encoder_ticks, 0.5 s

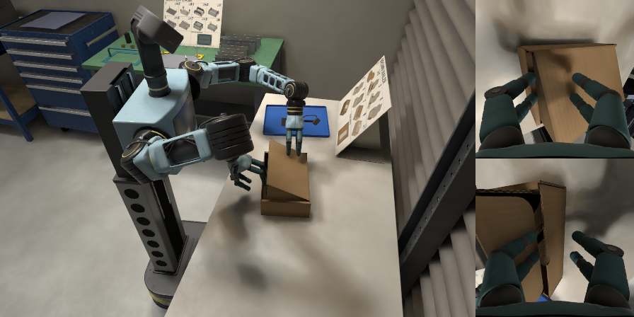R joints 119 11 -123 139 -119 71 133, 346 -38 882, 54 1 -84, -84 -2 -54, 51, tips 19 -34 131, 19 33 131, -19 33 131, -19 -33 131. L joints 67 51 -68 104 -83 72 -41, 473 105 910, 1 -52 -85, 2 -85 52, 52, tips 19 33 131, 19 -35 131, -19 -35 131, -19 33 131. Torso joints 649. Base. Camera 437 -798 1687, -14 73 -67, 99 14 -6
3405,2171,649,3625,694,2852,3557,51,19,-34,131,19,33,131,-19,33,131,-19,-33,131,2810,2625,1269,3228,1103,2871,1578,52,19,33,131,19,-35,131,-19,-35,131,-19,33,131,649,0,0,2048

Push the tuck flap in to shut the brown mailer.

3400,2115,627,3643,624,2905,3650,52,18,-34,131,19,33,131,-19,33,131,-19,-35,132,2873,2567,1205,3219,1030,2938,1657,52,19,33,131,19,-35,131,-19,-34,131,-19,30,131,649,0,0,2048
